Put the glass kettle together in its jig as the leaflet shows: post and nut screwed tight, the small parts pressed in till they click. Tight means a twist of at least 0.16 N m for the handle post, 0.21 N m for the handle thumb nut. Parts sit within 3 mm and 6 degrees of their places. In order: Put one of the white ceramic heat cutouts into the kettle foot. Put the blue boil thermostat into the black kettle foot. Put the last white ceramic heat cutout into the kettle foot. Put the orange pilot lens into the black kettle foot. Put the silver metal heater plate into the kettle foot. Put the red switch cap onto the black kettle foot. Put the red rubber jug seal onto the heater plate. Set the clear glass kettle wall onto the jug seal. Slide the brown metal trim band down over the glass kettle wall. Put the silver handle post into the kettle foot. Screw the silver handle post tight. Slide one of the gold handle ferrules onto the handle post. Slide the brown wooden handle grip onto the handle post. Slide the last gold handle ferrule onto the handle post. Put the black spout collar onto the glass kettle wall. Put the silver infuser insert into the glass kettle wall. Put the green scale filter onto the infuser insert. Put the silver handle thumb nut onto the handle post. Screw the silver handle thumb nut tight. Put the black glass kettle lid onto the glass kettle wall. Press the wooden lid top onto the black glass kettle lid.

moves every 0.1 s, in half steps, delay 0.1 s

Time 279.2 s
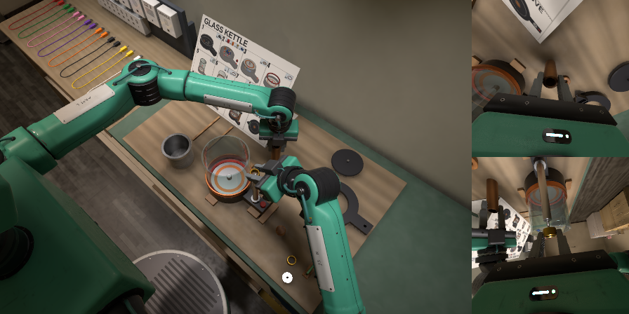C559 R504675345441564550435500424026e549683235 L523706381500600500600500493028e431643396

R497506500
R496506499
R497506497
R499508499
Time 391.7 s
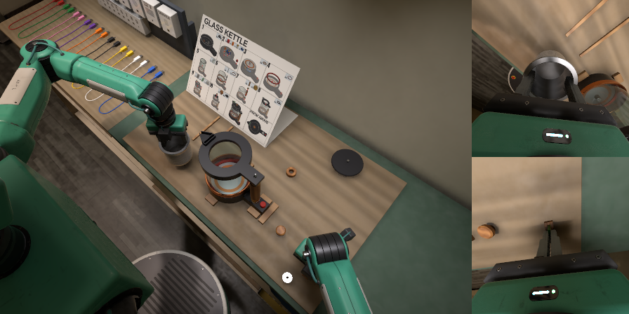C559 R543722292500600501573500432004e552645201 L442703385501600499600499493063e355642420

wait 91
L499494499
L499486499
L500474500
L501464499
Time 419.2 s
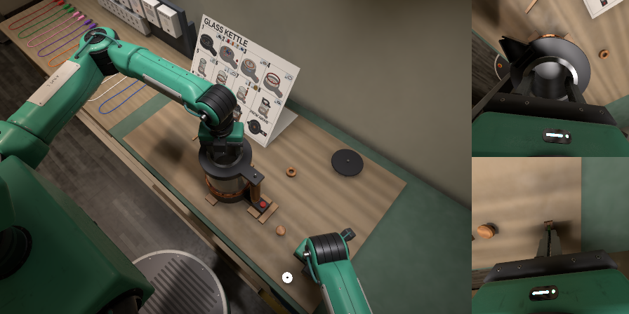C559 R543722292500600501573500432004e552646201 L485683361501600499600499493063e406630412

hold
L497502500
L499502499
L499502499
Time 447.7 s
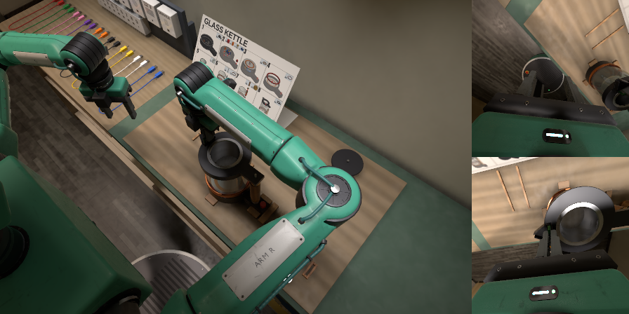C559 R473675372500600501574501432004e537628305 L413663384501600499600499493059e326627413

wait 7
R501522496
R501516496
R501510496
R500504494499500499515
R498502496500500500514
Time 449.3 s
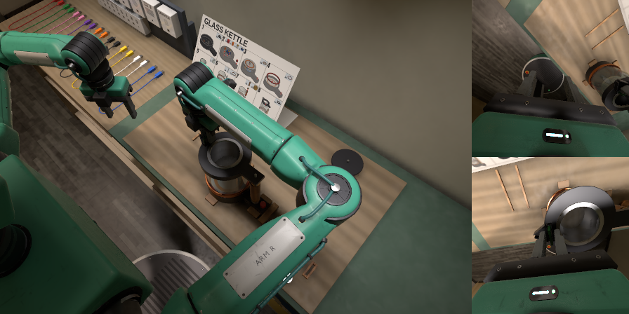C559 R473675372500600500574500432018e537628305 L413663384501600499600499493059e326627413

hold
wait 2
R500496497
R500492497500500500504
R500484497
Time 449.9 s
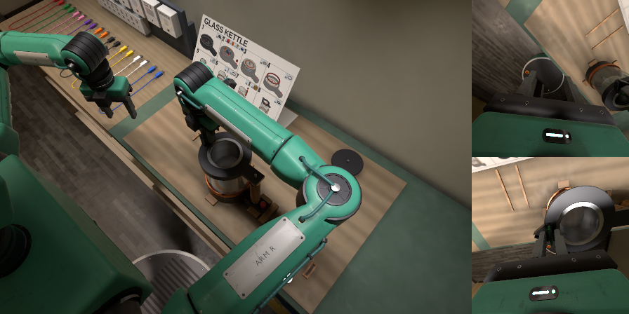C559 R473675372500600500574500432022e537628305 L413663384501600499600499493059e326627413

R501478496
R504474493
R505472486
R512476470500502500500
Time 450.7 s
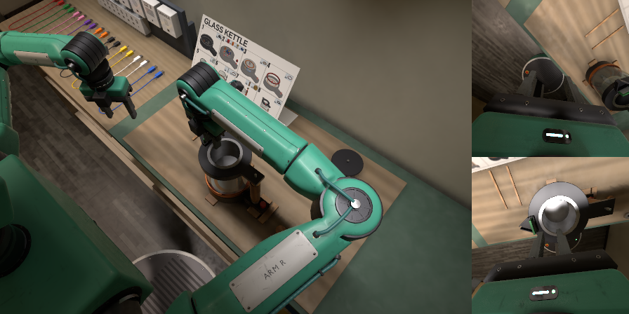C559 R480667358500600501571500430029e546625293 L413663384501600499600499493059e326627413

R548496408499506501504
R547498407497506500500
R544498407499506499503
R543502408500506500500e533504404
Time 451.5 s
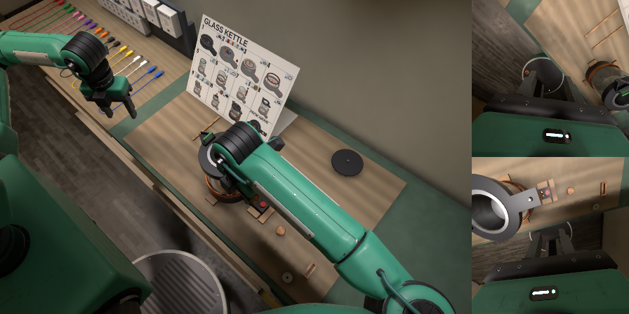C559 R500672322500600500566500425036e560630252 L413663384501600499600499493059e326627413

R542552435499500499503
R542556438
R545556441500500500503
R545558438
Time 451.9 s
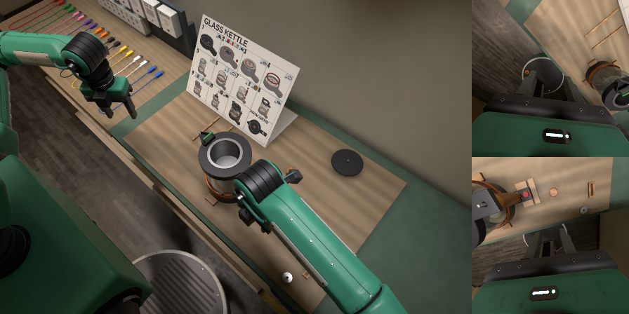C559 R509684309500600500566500425040e561636232 L413663384501600499600499493059e326627413

R543556437
R543556437
R542556438
R539556444
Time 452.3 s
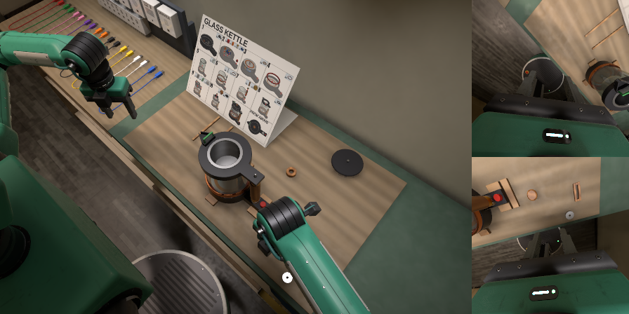C559 R519696296500600500566500425040e557640211 L413663384501600499600499493059e326627413

R534554452500500500505
R527554462
R519550474499500499497
R512548481
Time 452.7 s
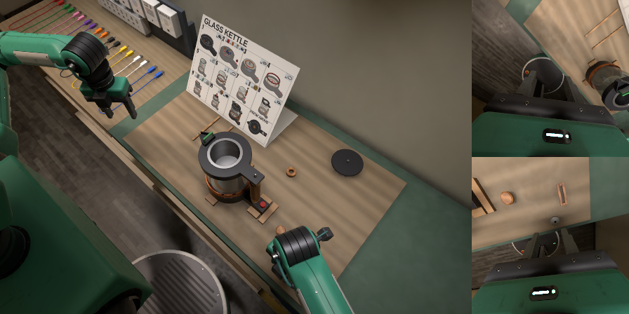C559 R525708287500600499566500425044e552641200 L413663384501600499600499493059e326627413

R507542487
R503536491
R501532496
R500528497
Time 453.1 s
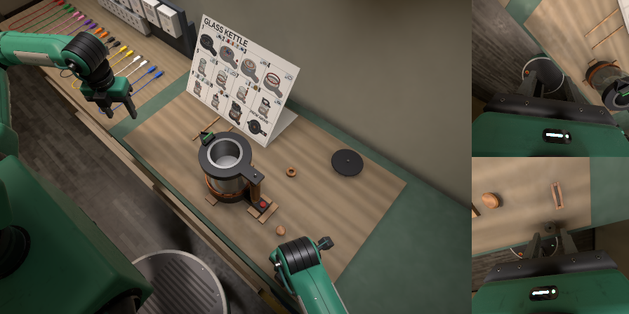C559 R526717286500600499566499425042e552643199 L413663384501600499600499493059e326627413

R500524500e504502504
R497522500e504500507
R497518500
R497512500
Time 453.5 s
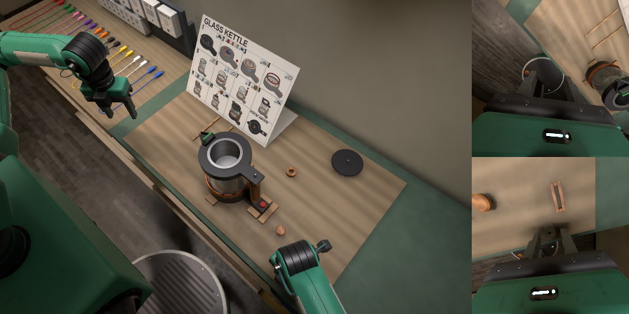C559 R526722286500600499566499425042e552644200 L413663384501600499600499493059e326626413

R499506499
hold
hold
hold
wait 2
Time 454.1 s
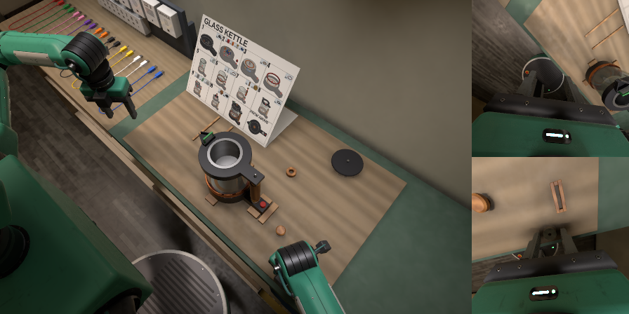C559 R526723286500600499566499425042e552644200 L413663384501600499600499493059e326626413

R497500500
hold
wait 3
R500502500500498500500
R500506500500496500500
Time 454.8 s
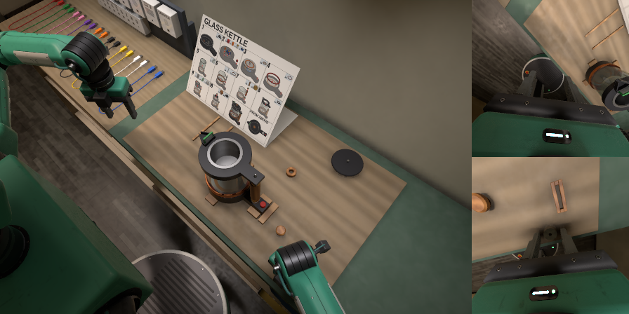C559 R526723286500600499567499426042e552644200 L413663384501600499600499493059e326626413

R499506499
R499506499
R497504500
R497504500
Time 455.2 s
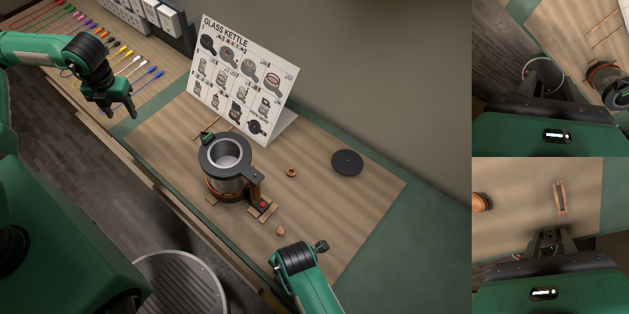C559 R526725286500600499568499426042e552645201 L413663384501600499600499493059e326626413

hold
hold
hold
R499498499503500500495
hold
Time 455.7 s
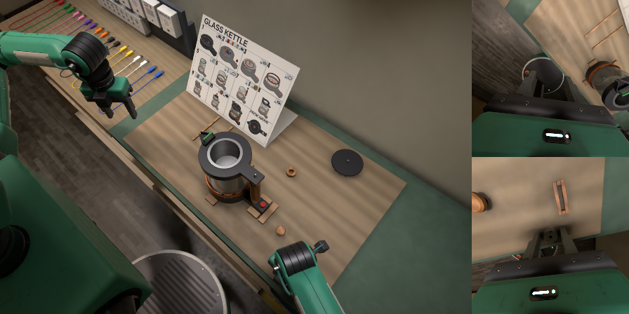C559 R526725286500600499568500426040e552645200 L413663384501600499600499493059e326626413

R499498499500500500495
hold
R500498500500500500495
hold
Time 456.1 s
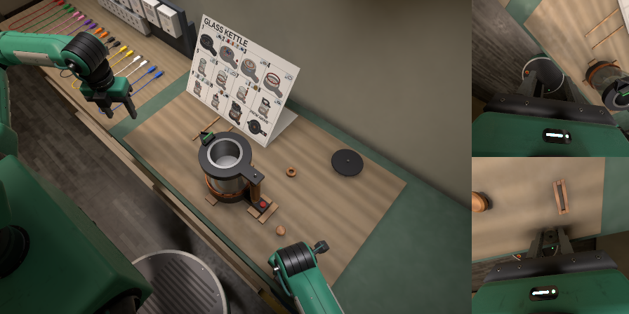C559 R526725286500600500568500426027e552645200 L413663384501600499600499493059e326626413

R499498499500500500495
hold
R499498499500500500495
hold
hold
R499500499500500500504
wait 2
R499498499
R499496499
R499492499
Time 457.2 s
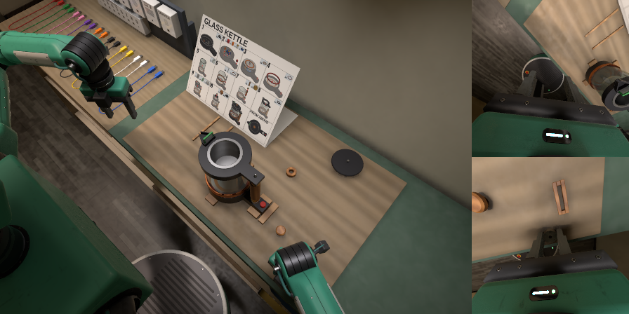C559 R526725286499600500568500426026e552645200 L413663384501600499600499493059e326626413

R499486499
R499482499
R499480499
R497476503
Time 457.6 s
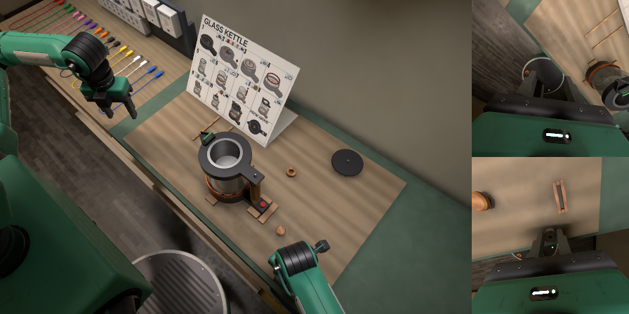C559 R526722286499600500568500426026e552644200 L413663384501600499600499493059e326626413

R496470507
R493464516
R492458523
R489452529
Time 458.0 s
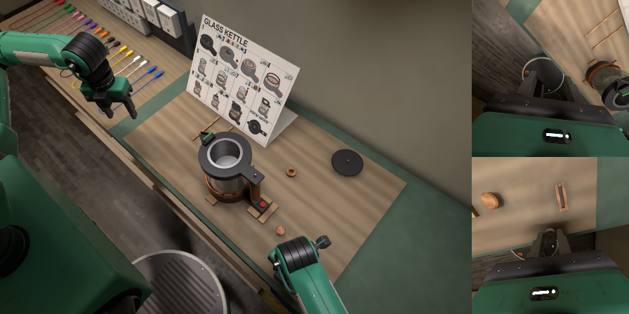C559 R525716289499600500568500426026e553643202 L413663384501600499600499493059e326626413

R487448531
R485446533
R487444534e517488543
R488444533e515484545
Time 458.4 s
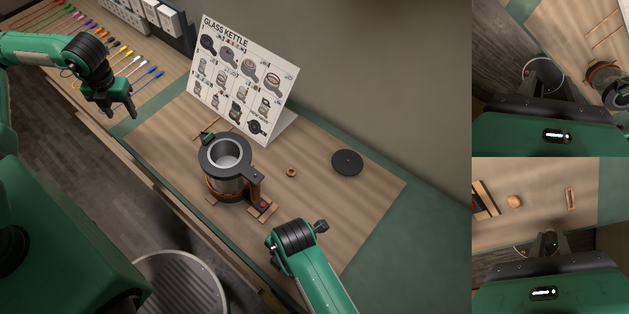C559 R523705295500600500568500426026e556641210 L413663384501600499600499493059e326627413

R488444533
R488444533
R487446534
R487446534
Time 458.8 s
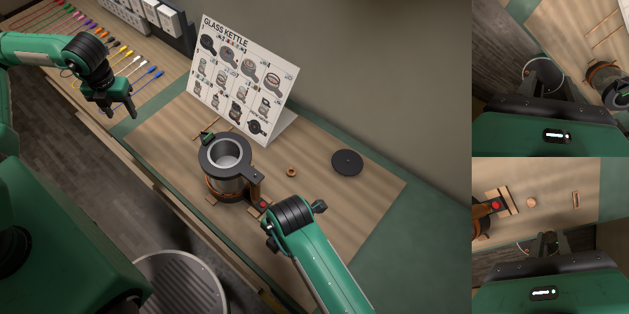C559 R520693303500600500568500426026e559638219 L413663384501600499600499493059e326627413

R487448534
R487446534
R484448534
R484452537
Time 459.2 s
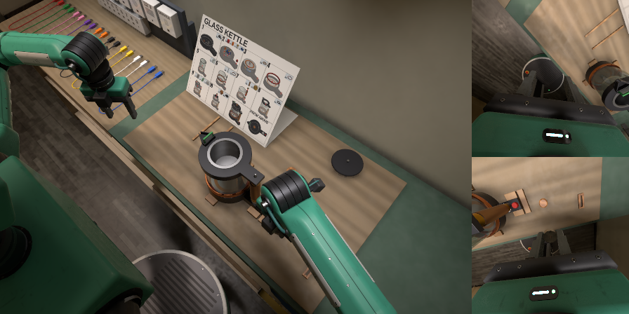C559 R518682310499600500568500426026e561635230 L413663384501600499600499493059e326627413

R483458539
R484466540
R483470544e500480558
R482474549
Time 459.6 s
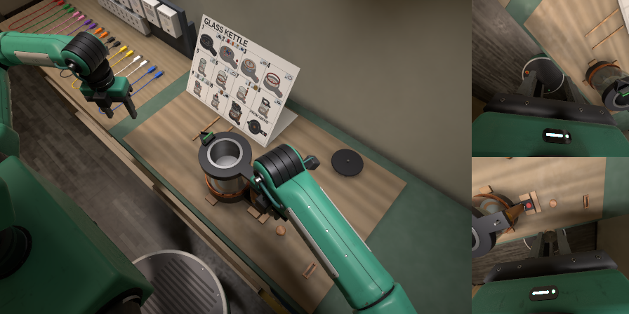C559 R514674319499600499568500426026e561631242 L413663384501600499600499493059e326627413

R479478552
R477482550
R477482550
R479484546
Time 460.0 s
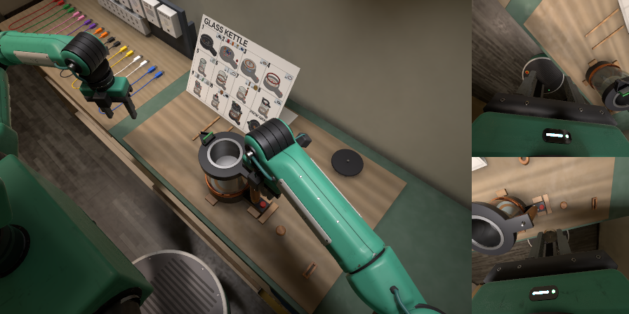C559 R510670331500600499568500426026e560629255 L413663384501600499600499493059e326626413

R481488543
R485492536
R487496529
R491498519
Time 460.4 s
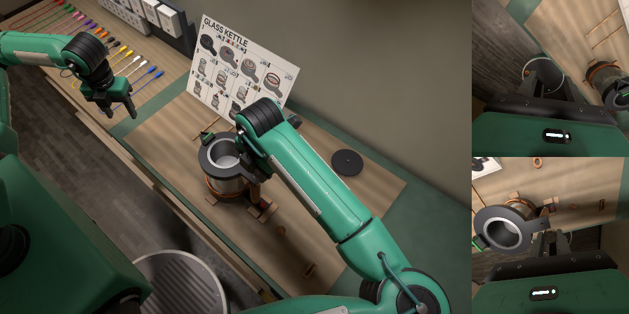C559 R507668340500600499568500426026e558628265 L413663384501600499600499493059e326626413

R495500511
R496500507
R497500503
hold
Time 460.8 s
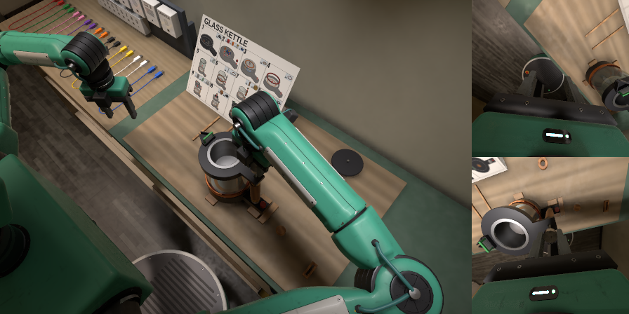C559 R505668343500600499568500426026e557628267 L413663384501600499600499493059e326626413

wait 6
R501500496
R501502496
R500504497
R500506497
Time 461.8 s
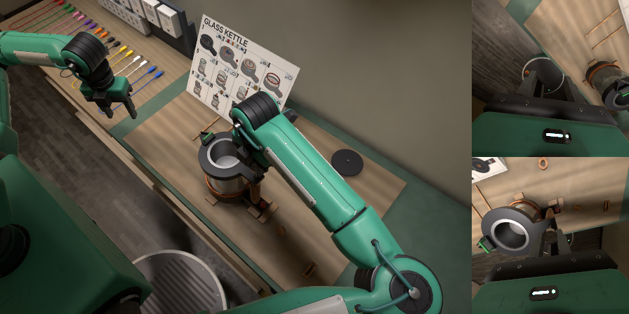C559 R506669343500600500568500426026e558629267 L413663384501600499600499493059e326626413

R500510497
R500512497
R500512497
R500512497
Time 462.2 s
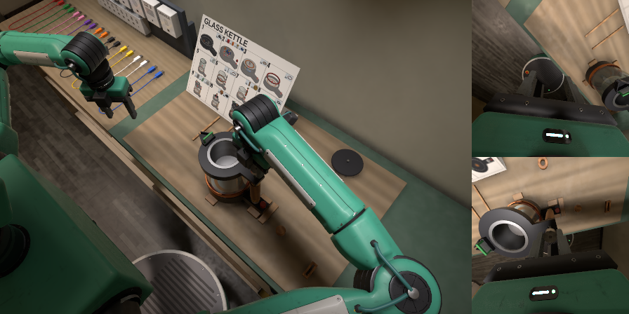C559 R506671343500600500568500426026e558630266 L413663384501600499600499493059e326626413

R500510497
R500508497
R500504497
R501502499
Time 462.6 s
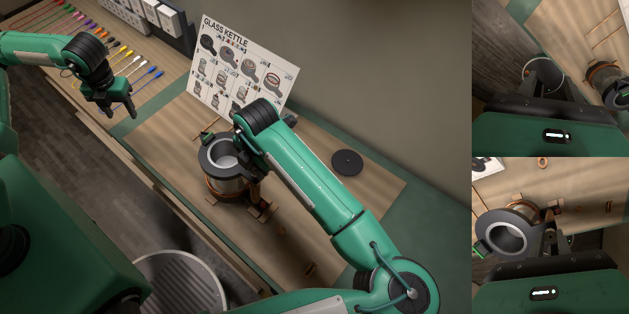C559 R506674342500600500568500426026e558631266 L413663384501600499600499493059e326626413

hold
hold
hold
R499500499
hold
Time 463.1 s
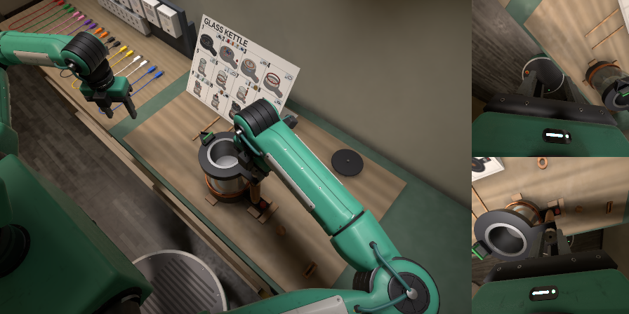C559 R506674343500600500568500426026e558631266 L413663384501600499600499493059e326626413

R499500499
R499500499
R499502499
R499502499
R500502497
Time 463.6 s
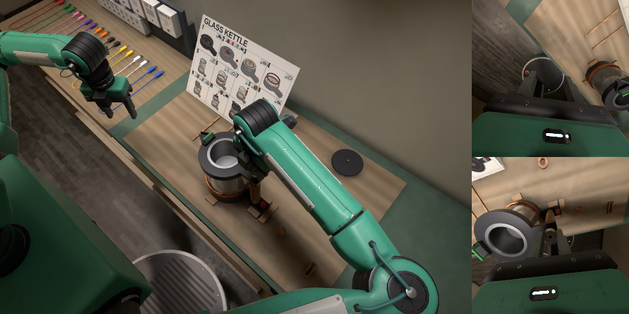C559 R506675343500600500568500426026e558632267 L413663384501600499600499493059e326626413

R500502497
R500504497
hold
R500498497
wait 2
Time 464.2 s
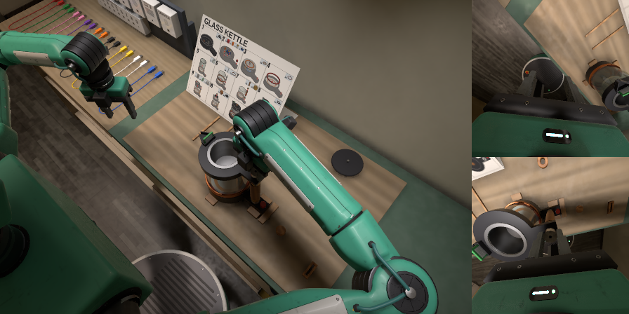C559 R506675343499600499568500426026e558632266 L413663384501600499600499493059e326626413

hold
hold
hold
R501498499
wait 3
R501500499
hold
hold
R501502499
R500504500
R500498497
hold
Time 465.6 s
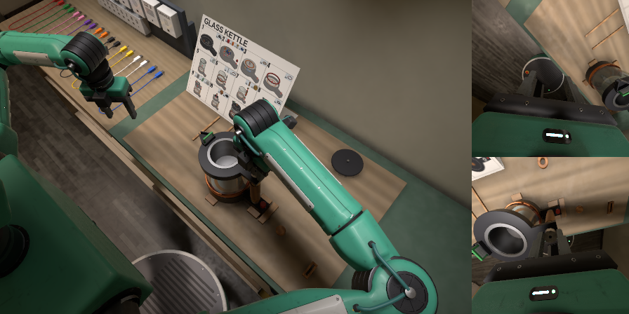C559 R506675343499600499568500426026e558632267 L413663384501600499600499493059e326626413

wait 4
R500500500
hold
R500502500
R501504499
hold
hold
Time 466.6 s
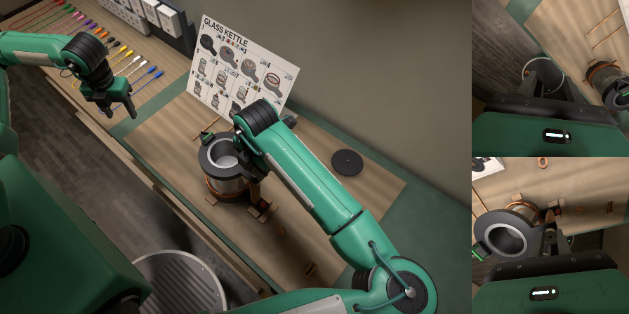C559 R506675343499600499568500426026e558632267 L413663384501600499600499493059e326626413

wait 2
R500502497
hold
R500502500
hold
R500504500
R501502501
R503504503
R504502501
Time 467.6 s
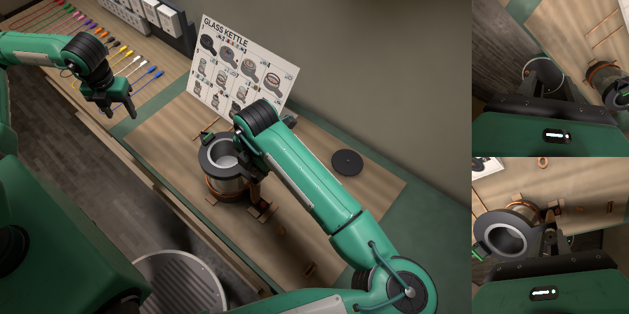C559 R506675343499600499568500426026e558632267 L413663384501600499600499493059e326626413

R504502498
R504504498
hold
R504502496
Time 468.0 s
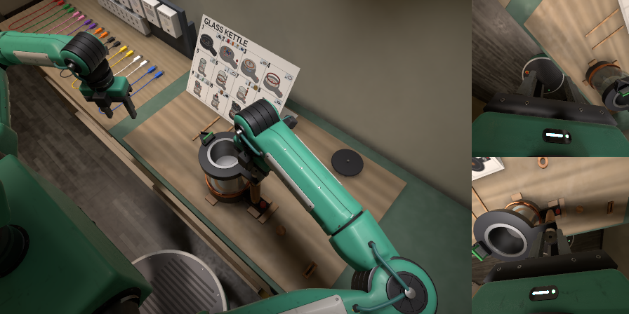C559 R506675343499600499568500427026e558632267 L413663384501600499600499493059e326626413

R503502494
R501504496
R498504496
hold
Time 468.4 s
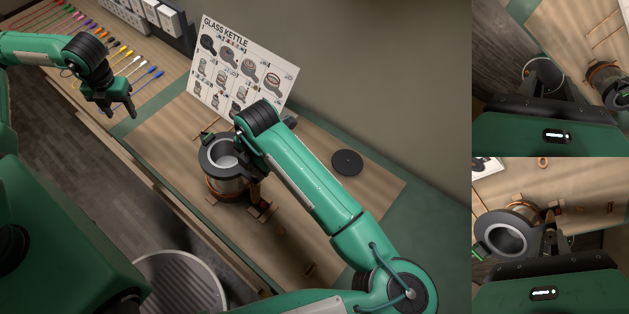C559 R506675343499600500568500426026e558632266 L413663384501600499600499493059e326626413

R500502497
hold
R500500497
R500502497
R500502497
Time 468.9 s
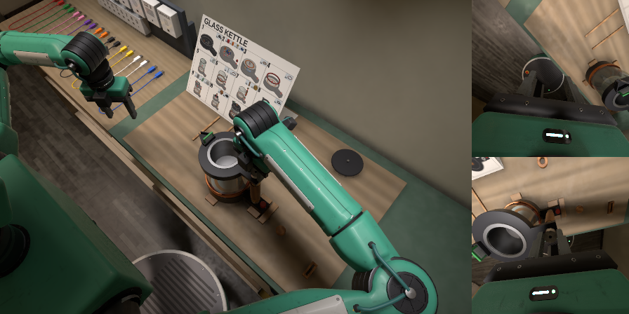C559 R506676343499600500568500426026e558632266 L413663384501600499600499493059e326626413

R500502497
R500504497
R500504497
R500504497
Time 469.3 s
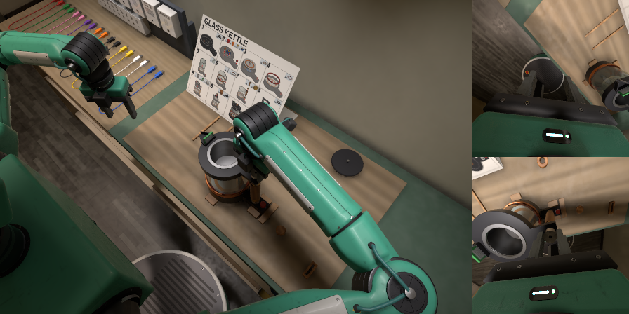C559 R506677343499600500568500426026e558633266 L413663384501600499600499493059e326626413

R500502497
R500502497
R500504497
R500506497
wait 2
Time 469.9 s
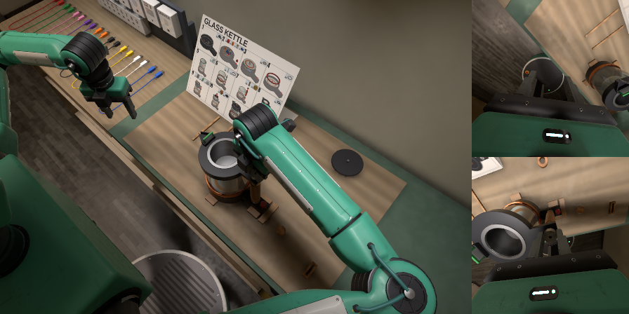C559 R505677343499600500568500426026e558633266 L413663384501600499600499493059e326626413

R500504497
hold
hold
R500498497
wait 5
R500500497
hold
R500502497500510500500
R500502497500524500500
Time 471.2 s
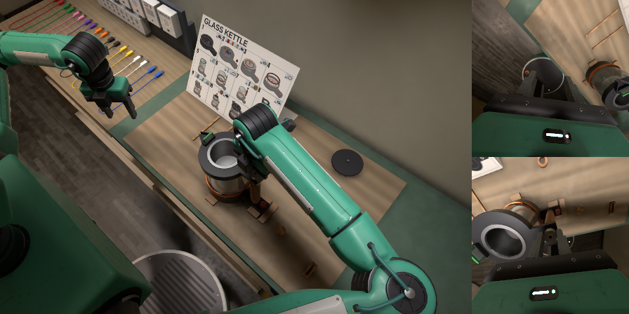C559 R505677343500600500566500425026e558633266 L413663384501600499600499493059e326626413

R500502497500542500500
R499502499500556500500
R499502499500568500500
R500502500500576500500
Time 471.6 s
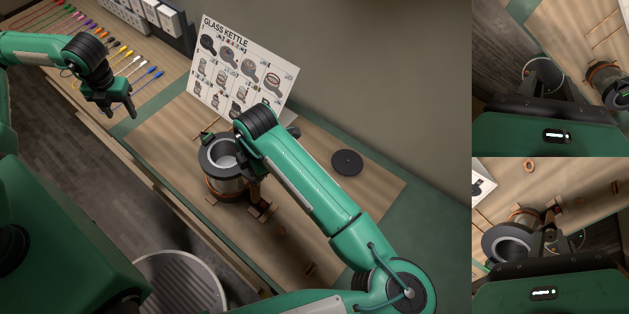C559 R505677343500600500533500406026e558633266 L413663384501600499600499493059e326626413

R500502500500580500500
R500502500500582500500
R500500500500584500500
R500502500500584500500
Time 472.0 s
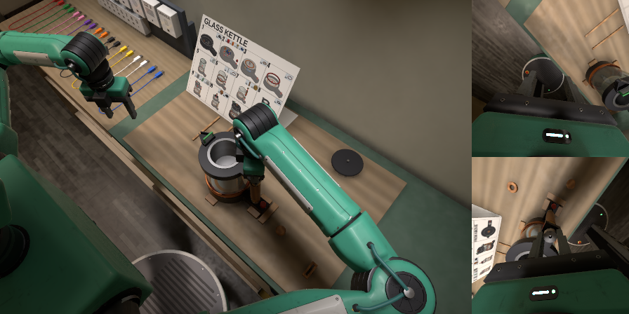C559 R506677343499600500475500403026e558633267 L413663384501600499600499493059e326626413

R500502500501582499500
R500500500501582499500
R500500500500582500500
R501502501500582500500
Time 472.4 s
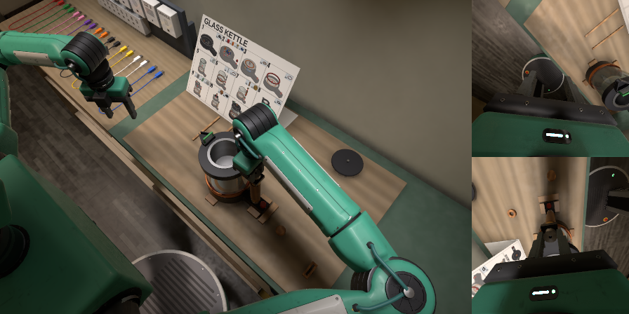C559 R506677343500600500424500435026e558633267 L413663384501600499600499493059e326626413

R501502501501582499500
R501500501501582499500
R501502501500582500500
R503502500500582500500
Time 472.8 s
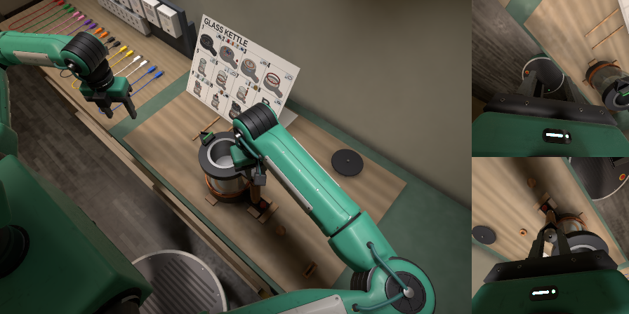C559 R506677343500600500401500489026e558634267 L413663384501600499600499493059e326626413

R503500500501582499500
R503500500501582499500
R503502500501578499500
R503502500501572499500
